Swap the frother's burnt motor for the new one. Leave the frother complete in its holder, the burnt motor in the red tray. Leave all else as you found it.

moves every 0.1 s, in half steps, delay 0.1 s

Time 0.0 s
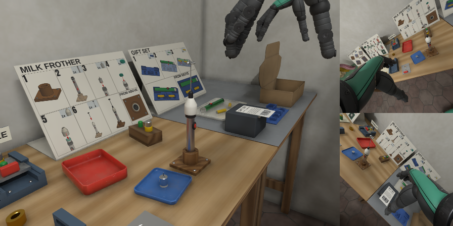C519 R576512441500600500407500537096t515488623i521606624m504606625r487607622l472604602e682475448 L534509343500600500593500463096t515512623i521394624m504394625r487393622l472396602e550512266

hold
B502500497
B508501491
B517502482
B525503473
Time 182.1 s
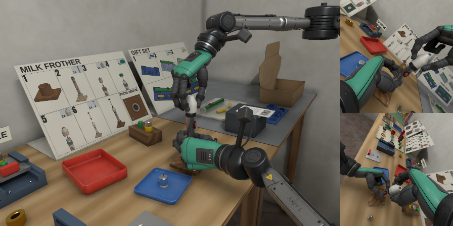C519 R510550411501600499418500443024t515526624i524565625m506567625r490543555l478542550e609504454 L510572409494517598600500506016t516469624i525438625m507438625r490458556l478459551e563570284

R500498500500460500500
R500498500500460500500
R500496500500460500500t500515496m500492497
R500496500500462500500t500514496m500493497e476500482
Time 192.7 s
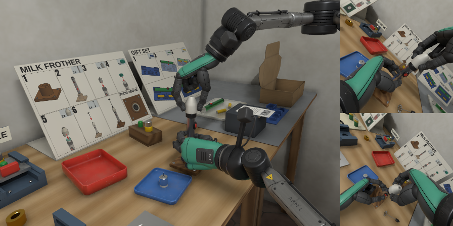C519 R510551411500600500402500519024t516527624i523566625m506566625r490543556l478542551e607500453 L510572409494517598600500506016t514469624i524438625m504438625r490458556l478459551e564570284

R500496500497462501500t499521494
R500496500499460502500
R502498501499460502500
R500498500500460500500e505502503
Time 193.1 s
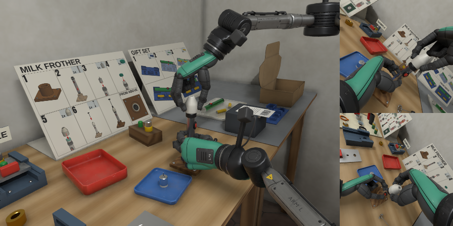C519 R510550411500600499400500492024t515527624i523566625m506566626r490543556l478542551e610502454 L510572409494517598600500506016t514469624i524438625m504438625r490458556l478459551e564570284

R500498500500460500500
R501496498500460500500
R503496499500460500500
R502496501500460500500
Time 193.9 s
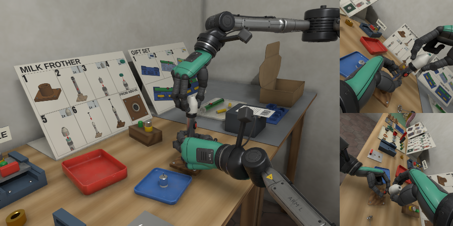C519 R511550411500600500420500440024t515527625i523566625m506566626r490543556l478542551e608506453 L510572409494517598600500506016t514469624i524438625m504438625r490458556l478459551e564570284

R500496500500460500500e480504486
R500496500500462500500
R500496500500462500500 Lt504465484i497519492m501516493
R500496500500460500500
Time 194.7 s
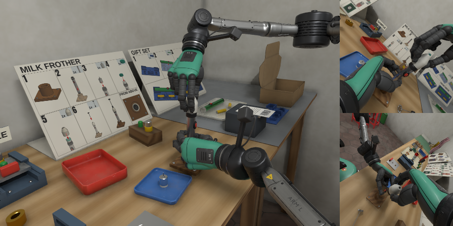C519 R511550411500600500463500407024t514527625i523566625m506566626r490543556l478542551e598509446 L510572409494517598600500506016t514469624i525438625m506438625r490458556l478459551e563570284

R500496500500462500500
R500496500500462500500
R501496498500460500500e465484464
R501496498500460500500
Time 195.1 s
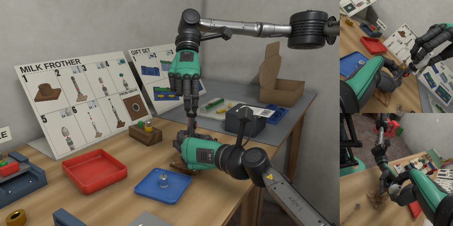C519 R510550412500600500490500401024t515527624i524566625m507566626r490543556l478542551e591508440 L510572409494517598600500506016t514469624i525438625m506438625r490458556l478459551e563570284

R500496500501464498500
R500496500501476498500
hold
hold
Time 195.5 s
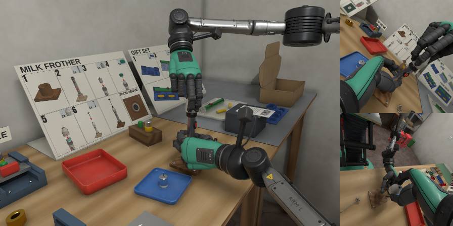C519 R510550412500600500514499401024t515527624i524566626m507566626r490543556l478542551e585506432 L510572409494517598600500506016t515469624i525438625m506438625r490458556l478459551e563570284

hold
hold
hold
R500500500
hold
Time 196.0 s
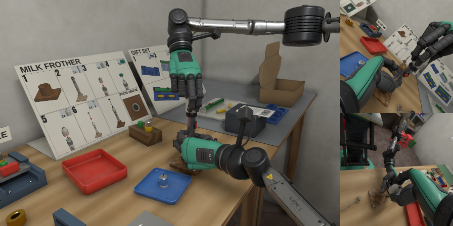C519 R510550412501600500515500401024t515527624i524566626m507566626r490543556l478542551e585506432 L510572409494517598600500506016t515469624i525438625m506438625r490458556l478459551e563570284

hold
Lt504464483
R500500500
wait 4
Rt500510497i499494498m500495498
Rt500501500i500499500m500499500
Rt500499500i500501500m500501500
Rt500499500i500502500m500502500
Rt500499500i500502500m500503500
Rt500498500i500503500m500503500
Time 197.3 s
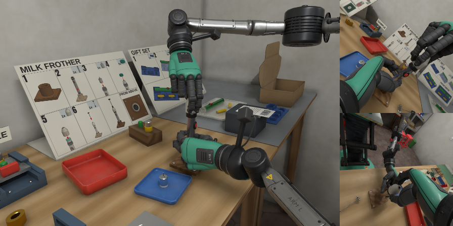C519 R510550412501600500515500401029t516524625i524568626m507568626r490543556l478542551e585506432 L510572409494517598600500506016t514469624i525438625m506438625r490458556l478459551e563570284

Rt500494500i500506500m500507500r500499504l500499503
hold
Rt499496500r500498507l501498506 Lt506464483i495520492
Rt499499500l500499503
Rr500500504
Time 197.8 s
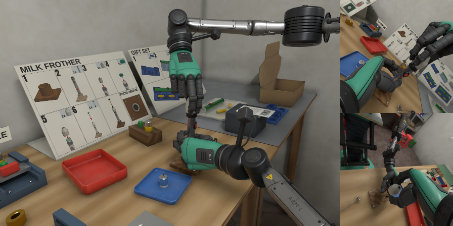C519 R510550412501600500515500401040t515519625i524574626m507575626r490541560l478540554e585506432 L510572409494517598600500506016t514469624i524438625m506438625r490458556l478459551e563570284

Rm500499500r500500502l500500502
Rr500500502
hold
Rr500500502l500500502
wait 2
R502498497r500499500l501500501
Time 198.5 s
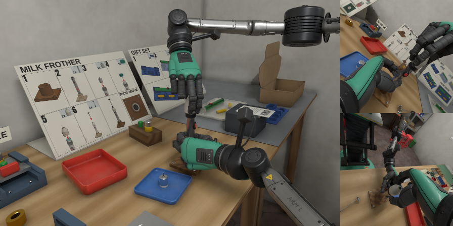C519 R510550412501600500515500401040t515519625i524574626m507574626r490541566l478539559e585506432 L510572409494517598600500506016t514469624i522438625m506438625r490458556l478459551e563570284

R500498496501506503500
R500498496502538501500
R500500500502572501500
R502498501500594500500e585514582
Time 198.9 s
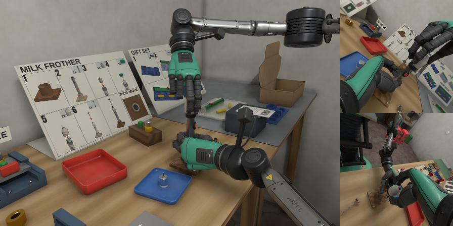C519 R510550411500600501498501400040t515519625i524574626m507574626r490540566l479539560e587507435 L510572409494517598600500506016t514469624i522438625m506438625r490458556l478459551e563570284

R502498501499598502500 Lt505465483
R503496499497598501500
R501498498499598502500e563478547
R501498498499598502500
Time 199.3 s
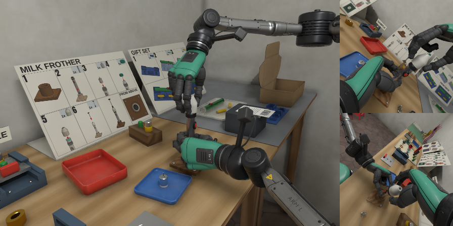C519 R510550411501600501436501423040t515519625i524574626m507574626r490540566l479539560e602508449 L510572409494517598600500506016t514469624i522438625m506438625r490458556l478459551e563570284

R501498498499598502500
R501498498499596502500
R500498500499596502500
R498500499499598502500
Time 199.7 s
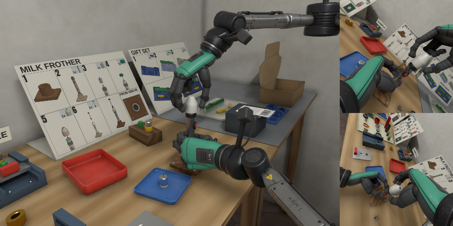C519 R511550411501600500402501479040t515519625i524574626m507574626r490540566l479539560e610502454 L510572409494517598600500506016t514469624i522438625m506438625r490458556l478459551e563570284

R498500499500598500500
R498498499500598500500e451484468
R500498500500598500500
R500498500500600500500
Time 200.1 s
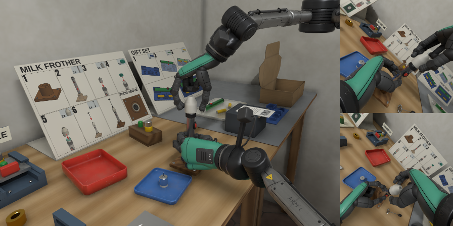C519 R510550410499600499411500545040t515519625i524574626m507574626r490540566l479539560e604499451 L510572410494517598600500506016t514469624i522438625m506438625r490458556l478459551e563570284

R501502498501600498500e429498439
R501500498501598498500 Lt504465484i499520492m500517492
R501500498502592497500
R503500499502560497500
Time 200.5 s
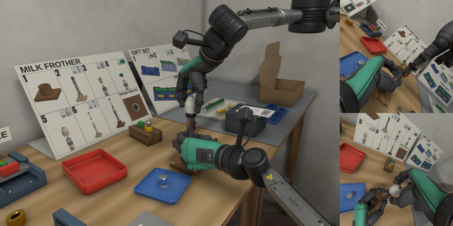C519 R510550411498600499459500591040t515519625i524574626m507574626r490540566l479539560e592498440 L510572409494517598600500506016t514469624i523438625m506438625r490458556l478459551e564570284

R504500497501526498500
Li497518492
hold
hold
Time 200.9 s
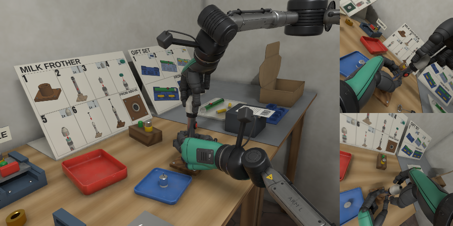C519 R510550410499600500477500597040t515519625i524574626m507574626r490540566l479539560e587499435 L510572410494517598600500506016t514469624i524438625m507438625r490458556l478459551e563570284

Rt500506500i500494500m500494500
hold
Ri500494500m500494500
Rt500505500i500494500m500499499
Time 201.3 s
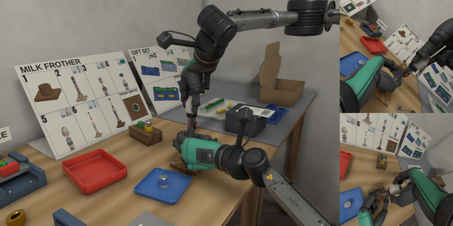C519 R510550410499600500477500597031t515524625i524569626m507570626r490540566l479539560e587499435 L510572409494517598600500506016t514469624i524438625m507438625r490458556l478459551e563570284

Rt500504500i500494500
Rt500505500i500496500
Rt500504499i499497499m500496499
R500500500t501511497i498493498m499492498r500501498l500500498 Lt505464483i497517493m498517492
Rt502518494i498489496m499489496r500500497
Rt502519494l501500497
Rt501513497i499492498m500493498r500500497
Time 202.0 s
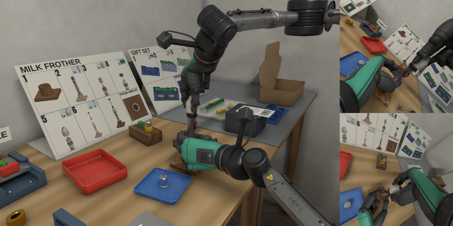C519 R510550410499600500477500597024t515528624i524565625m506568625r490540564l479539558e587499435 L510572409494517598600500506016t515469624i525438625m507438625r490458556l478459551e563570284

Ri499493498r500500497l501500498
Rl500500498
Rr500500497l500500498
hold
Rt501513496r500500497l500500498
hold
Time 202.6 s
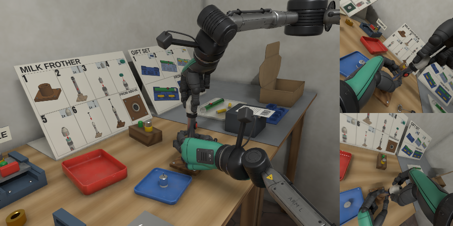C519 R510550410499600500477500597024t515527624i524565625m506568625r491540559l479539554e587499435 L510572409494517598600500506016t515469624i525438625m507438625r490458556l478459551e563570284

Rr499501498l500501498
hold
hold
Rr500501499l500501499
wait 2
R500498500498486499500r500502499l500501499
R500498500498470499500e518490521
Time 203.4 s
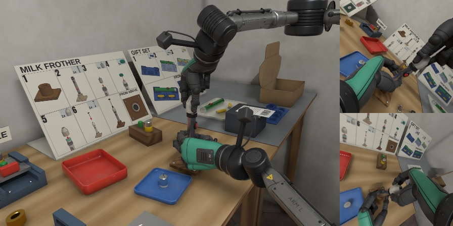C519 R510550410499600500476500597024t515528624i524565625m506568625r490541557l478541551e587499435 L510572409494517598600500506016t515469624i525438625m507438625r490458556l478459551e563570284

R502498501500460500500
R502498501500460500500
R502498501500460500500
R499498502500460500500
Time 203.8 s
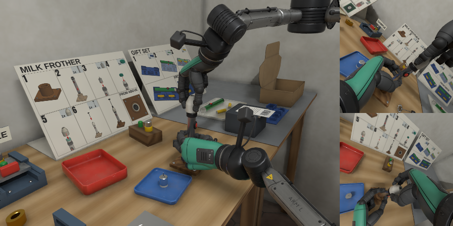C519 R510550410500600500451500587024t515527624i524565625m506568625r490543556l478542551e591498439 L510572409494517598600500506016t515469624i525438625m507438625r490458556l478459551e563570284

R499498502499460502500
R499498502499462502500
R500498500500462500500e529494526
R500500500500460500500
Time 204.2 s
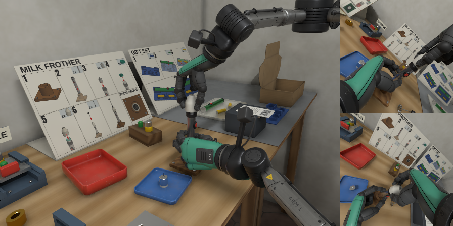C519 R510550411499600500429500571024t515527624i524565625m506568625r490543556l478542551e596498445 L510572410494517598600500506016t515469624i525438625m507438625r490458556l478459551e563570284

R500498500500460500500 Lt506464483
R500498500497462501500
R502498501497462501500
R502498501500460500500
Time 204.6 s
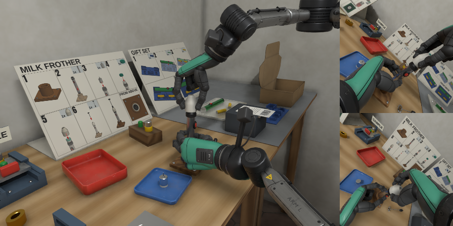C519 R510550411500600499413500549024t515527624i524565625m506568625r490543556l478542551e601498449 L510572409494517598600500506016t516469624i525438625m507438625r490458556l478459551e563570284

R502498501500460500500e523498515
R500498500499460502500
R501498503499462502500t501514496i498492498
R501498503500462500500t501516496i498491498m500493498
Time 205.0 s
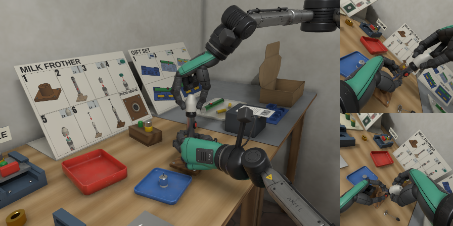C519 R510549411500600499403500522024t515527624i524565625m506568625r490543556l478542551e606498452 L510572409494517598600500506016t516469624i525438625m507438625r490458556l478459551e563570284

R501500503500462500500t500513496i498493498m500494498
R500500500498460499500t500513497i499493498
R500500500498460499500
R499498502499460502500t501516496i499492498m500493498
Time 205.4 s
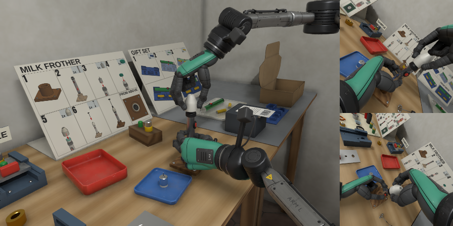C519 R510549411501600499400501495024t514527624i524565625m506568625r490543556l478542551e609500454 L510572410494517598600500506016t516469624i525438625m507438625r490458556l478459551e563570284

R499500502499460502500t502518495i499491498m500492498e505504503
R499500502500462500500t502516496i499492498m500493498
R500498500500462500500t502517495i498491497m500492497
R501498498500460500500t502520494i498490497m500491497
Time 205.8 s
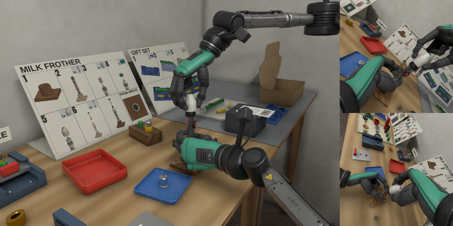C519 R510549411501600499405500468024t515527624i524565626m506568625r490543556l478542551e610501454 L510572410494517598600500506016t516469624i525438625m507438625r490458556l478459551e563570284

R500498500499460502500
R500500500499460502500m500492497
R500500500500460500500
R500498500500460500500
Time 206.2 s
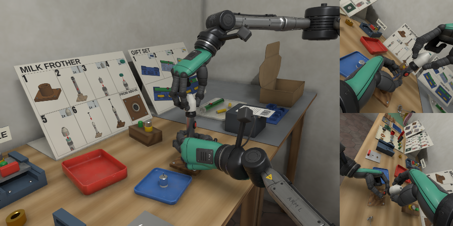C519 R510549411500600498418499443024t515527624i524565625m506567625r490543556l478542551e609504454 L510572409494517598600500506016t516469624i525438625m507438625r490458556l478459551e563570284

R500498500500460500500
R501500498500460500500
R501500498500460500500e473500483
R500500500500462500500
